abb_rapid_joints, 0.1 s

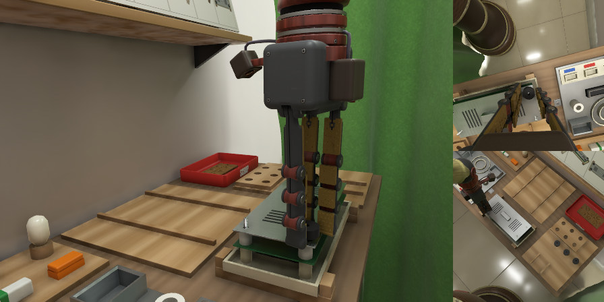R joints 5 17 37 92 0 35 -135, 569 -51 905, -1 0 -100, 77 64 -1, 33. Torso joints 255. Camera 705 248 1056, -16 -96 -22, -98 18 -3
MoveAbsJ [5.5,16.6,36.7,91.9,-0.2,34.9,-135.0], vmax, fine, tool0;
g_MoveTo 32.6;
Set_torso [255.0];

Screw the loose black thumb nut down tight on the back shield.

MoveAbsJ [5.4,16.6,36.7,91.9,-0.3,35.0,-148.3], vmax, fine, tool0;
